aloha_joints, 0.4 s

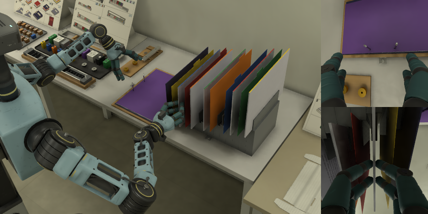R joints 39 48 -71 106 -49 -43 16, 605 -138 135, 97 24 0, -24 97 0, 1, tips 19 -9 131, 19 9 132, -19 9 132, -19 -10 131. L joints 45 27 -15 68 57 -87 16, 635 259 95, 32 -44 -84, -94 -23 -24, 112, tips 19 66 131, 19 -66 131, -19 -66 131, -19 66 131. Torso joints 673. Base. Camera -123 -1065 1211, 42 61 -67, 79 -62 -7
[0.789, 0.476, -0.265, 1.184, 0.994, -1.511, 0.280, 1.00, 0.019, 0.066, 0.131, 0.019, -0.066, 0.131, -0.019, -0.066, 0.131, -0.019, 0.066, 0.131, 0.674, 0.840, -1.234, 1.854, -0.858, -0.755, 0.277, 0.01, 0.019, -0.009, 0.131, 0.019, 0.009, 0.132, -0.019, 0.009, 0.132, -0.019, -0.010, 0.131, 0.673, 0.000, 0.000, 0.000]

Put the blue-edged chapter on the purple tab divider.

[0.788, 0.477, -0.264, 1.185, 0.995, -1.511, 0.281, 1.00, 0.019, 0.066, 0.131, 0.019, -0.066, 0.131, -0.019, -0.066, 0.131, -0.019, 0.066, 0.131, 0.689, 0.854, -1.229, 1.884, -0.816, -0.761, 0.244, 0.00, 0.019, 0.018, 0.114, 0.019, -0.031, 0.101, -0.019, -0.030, 0.102, -0.019, 0.029, 0.103, 0.673, 0.000, 0.000, 0.000]
